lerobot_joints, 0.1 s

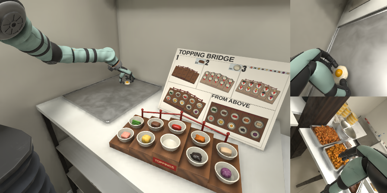R joints 80 83 -64 141 -143 94 -127, 389 -209 284, 0 0 -100, 100 0 0, 81, tips 13 -10 103, 18 89 104, 3 89 105. L joints -34 48 45 67 95 -57 -18, 100 762 24, 0 0 -100, -84 -55 0, 19, tips 13 -17 90, 14 -60 91, 6 -38 54. Torso joints 325. Base. Camera 448 -19 394, -25 84 -48, 96 29 1
{"right_j1.pos": 79.5, "right_j2.pos": 83.2, "right_j3.pos": -64.4, "right_j4.pos": 140.9, "right_j5.pos": -142.9, "right_j6.pos": 93.6, "right_j7.pos": -127.2, "right_grip.pos": 100, "right_thumb_x.pos": 12.6, "right_thumb_y.pos": -10.3, "right_thumb_z.pos": 103.3, "right_index_x.pos": 17.8, "right_index_y.pos": 89.0, "right_index_z.pos": 104.3, "right_middle_x.pos": 3.4, "right_middle_y.pos": 89.5, "right_middle_z.pos": 105.3, "left_j1.pos": -34.2, "left_j2.pos": 48.1, "left_j3.pos": 45.3, "left_j4.pos": 66.9, "left_j5.pos": 95.3, "left_j6.pos": -56.8, "left_j7.pos": -17.9, "left_grip.pos": 24, "left_thumb_x.pos": 13.4, "left_thumb_y.pos": -17.1, "left_thumb_z.pos": 90.4, "left_index_x.pos": 13.8, "left_index_y.pos": -60.2, "left_index_z.pos": 91.4, "left_middle_x.pos": 5.6, "left_middle_y.pos": -37.6, "left_middle_z.pos": 54.3, "t1.pos": 324.9, "forward.pos": 0.0, "left.pos": 0.0, "turn_left.pos": 0.0}

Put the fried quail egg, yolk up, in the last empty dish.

{"right_j1.pos": 79.5, "right_j2.pos": 83.2, "right_j3.pos": -64.4, "right_j4.pos": 140.9, "right_j5.pos": -142.9, "right_j6.pos": 93.6, "right_j7.pos": -127.2, "right_grip.pos": 100, "right_thumb_x.pos": 12.6, "right_thumb_y.pos": -10.3, "right_thumb_z.pos": 103.3, "right_index_x.pos": 17.8, "right_index_y.pos": 89.0, "right_index_z.pos": 104.3, "right_middle_x.pos": 3.4, "right_middle_y.pos": 89.5, "right_middle_z.pos": 105.3, "left_j1.pos": -36.1, "left_j2.pos": 48.6, "left_j3.pos": 45.5, "left_j4.pos": 70.8, "left_j5.pos": 95.4, "left_j6.pos": -57.5, "left_j7.pos": -14.3, "left_grip.pos": 5, "left_thumb_x.pos": 13.2, "left_thumb_y.pos": -18.9, "left_thumb_z.pos": 89.3, "left_index_x.pos": 14.1, "left_index_y.pos": -55.4, "left_index_z.pos": 90.0, "left_middle_x.pos": 5.6, "left_middle_y.pos": -37.6, "left_middle_z.pos": 54.2, "t1.pos": 325.0, "forward.pos": 0.0, "left.pos": 0.0, "turn_left.pos": 0.0}
